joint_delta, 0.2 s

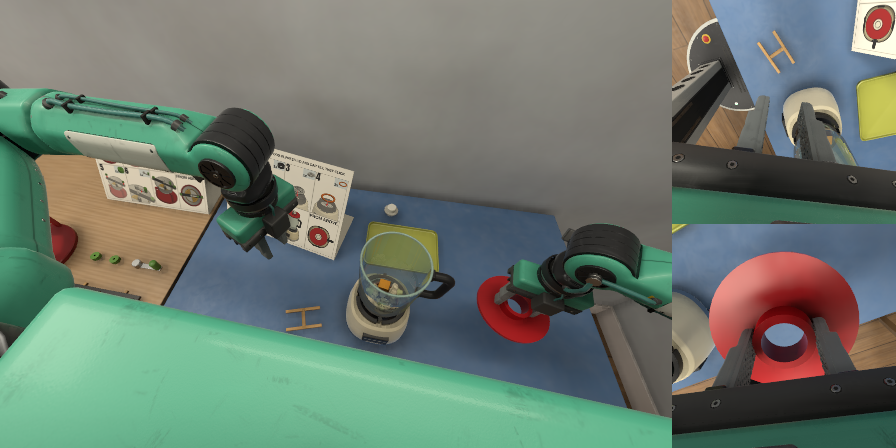R joints 64 75 -82 137 -108 83 -105, 372 -315 1036, 0 0 -100, -21 -98 0, 54. L joints 92 50 -86 144 95 -92 -21, 339 171 1168, 0 -1 -100, 90 -43 1, 28. Torso joints 789. Base. Head 12 54. Camera 126 14 1569, 57 12 -82, 20 -98 0

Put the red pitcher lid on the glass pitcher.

R574505518495580545483490 L501500501500502500500500 T499 B500500500 E501500
